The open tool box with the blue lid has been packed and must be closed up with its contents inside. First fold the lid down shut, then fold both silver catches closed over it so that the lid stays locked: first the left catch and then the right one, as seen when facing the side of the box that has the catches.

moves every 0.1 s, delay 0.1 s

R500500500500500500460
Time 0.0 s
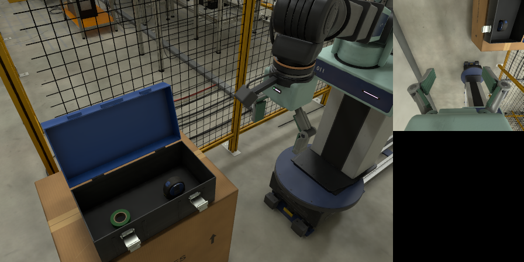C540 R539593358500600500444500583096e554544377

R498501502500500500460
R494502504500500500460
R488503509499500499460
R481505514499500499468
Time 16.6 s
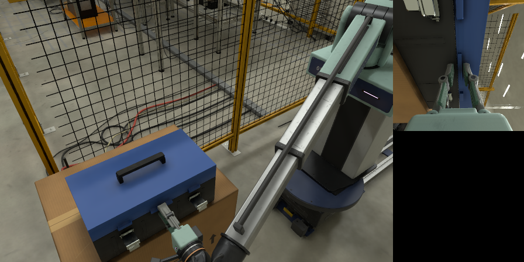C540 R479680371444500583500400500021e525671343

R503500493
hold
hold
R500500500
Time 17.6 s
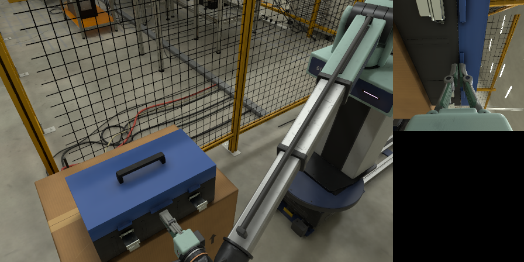C540 R479681369443503582499400502000e526671341

R492527487493499495500
R490528485492499495500
R489527484492499495500
R487524484492499495500
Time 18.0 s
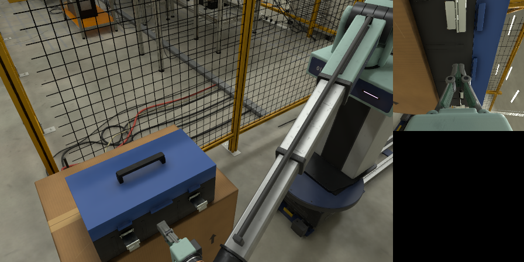C540 R477689365443511581494401509000e524673338

R486520485493499495500
R483516485493499495500
R482512486494499496500
R480508485494499496500
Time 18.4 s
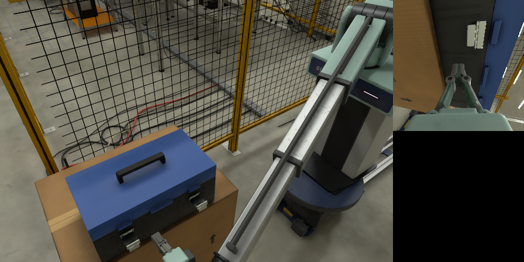C540 R472695360443520579488402517000e520675334

R479504485495499497500
R478500485495499497500
R477497485496499497500
R477496485496499497500
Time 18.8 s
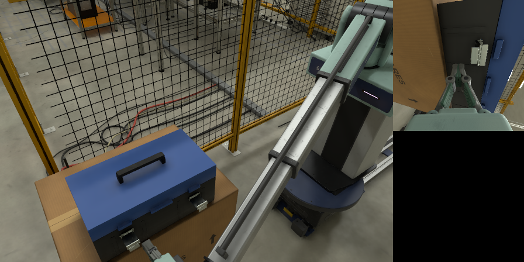C540 R466697356443527578485404522000e514674330

R480497487
R484498490
R490499494499500499500
hold
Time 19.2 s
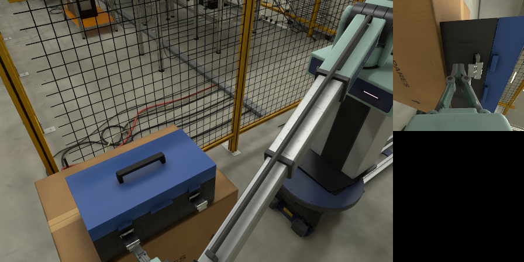C540 R460696352443530577482405524000e508671327

hold
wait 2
R500498500
R500496500
R500494501
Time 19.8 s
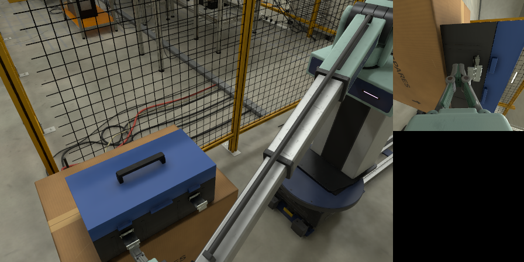C540 R459696351443531576482405525000e506670326

R501494501
R501495500
R501494500
R500494499
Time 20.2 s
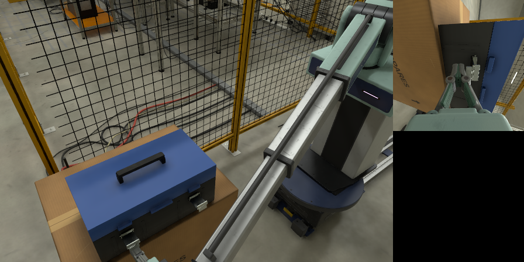C540 R459694351443531576482405525000e506669326

R500494499
R501493499
R501493499500501500500
R501492499
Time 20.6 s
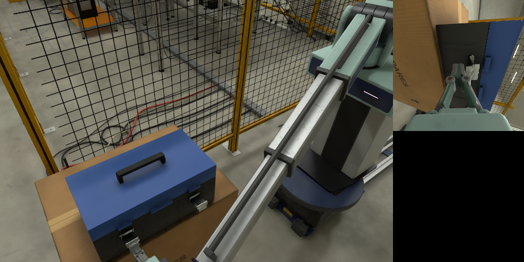C540 R459692351443531576482405525000e507667326

R501492500
R500492500
R500492501
R499492501
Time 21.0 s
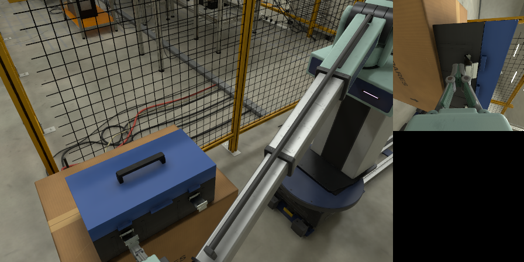C540 R460690351444531577482405525000e506665326

R499492501500501500500
R499492501
R499492501
R498492501
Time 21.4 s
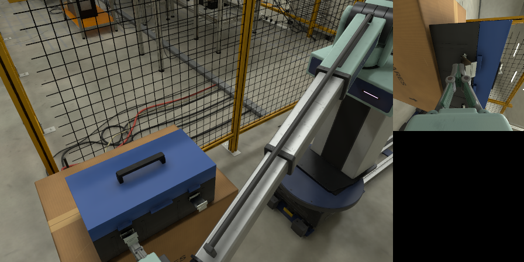C540 R459687351444531577482405525000e506663326

R498492502
R498492503
R498493503500501500500
R498493504
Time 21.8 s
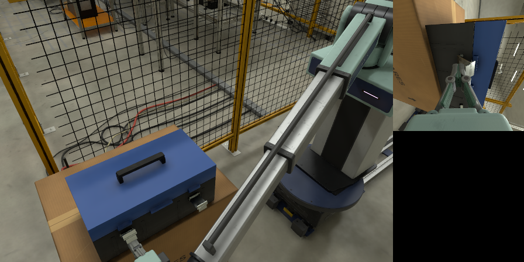C540 R459685352445531577482405525000e506660326

R498494504
R497494505
R497494506
R497495506
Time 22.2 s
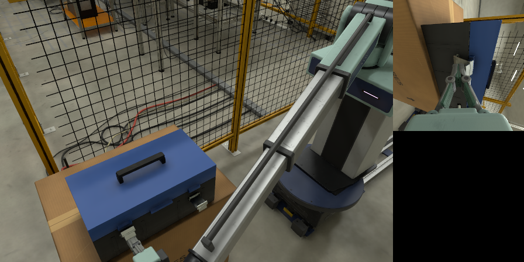C540 R458683353445531578482405525000e505659327

R497495506500501500500
R497496505
R497497504
hold
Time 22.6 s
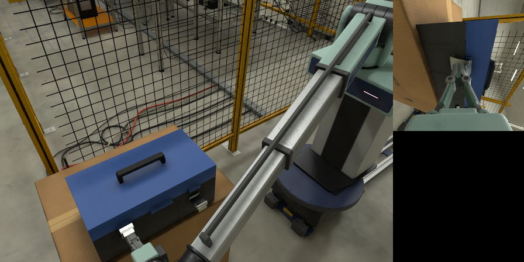C540 R457681355446531578483405526000e503657329

hold
hold
hold
hold
